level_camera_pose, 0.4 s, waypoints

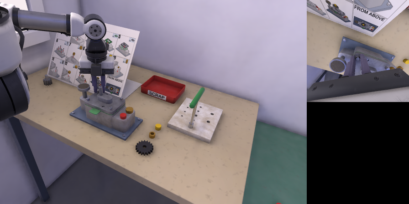R -168 418 651, -1 100 0, 99 1 11, 16. Base. Camera 517, 4 58 81, 100 -7 0
R458605413499600500599501511016 B500500500

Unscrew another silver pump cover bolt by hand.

R458604413499600501571501430016
